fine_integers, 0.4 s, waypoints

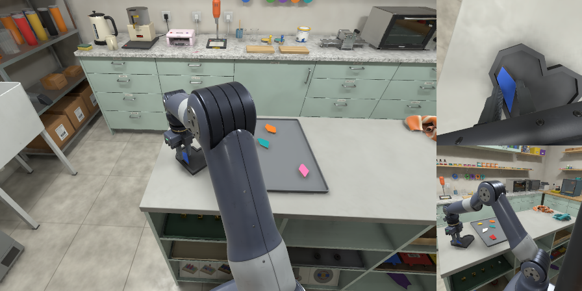R 597 50 35, 0 0 -100, 36 -93 0, 24. Base. Head -20 42. Camera 20 125 590, 70 -26 -67, -34 -94 0
59724,5000,3527,30859,5710,4,2386,0,0,0,-3498,7317

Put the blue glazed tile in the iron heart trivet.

59824,5364,3046,30857,5714,4,1261,5,-28,1,-3519,7312
